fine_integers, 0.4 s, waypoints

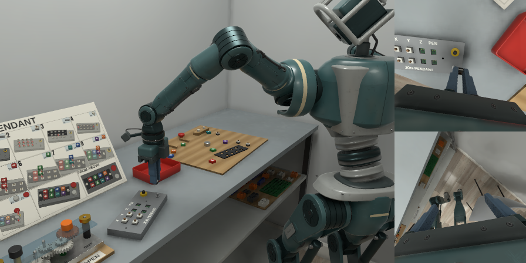R 358 -212 205, 0 0 -100, 0 -100 0, 110. L 18 655 77, 1 0 -100, 85 -52 1, 12. Base. Camera -919 695 549, 93 -17 -33, -18 -98 0
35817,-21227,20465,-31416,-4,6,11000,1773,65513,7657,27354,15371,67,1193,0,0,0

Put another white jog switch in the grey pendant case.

35817,-21217,20469,-31423,-5,1,11000,-6317,68521,7157,26523,16900,-25,0,6,-13,-2
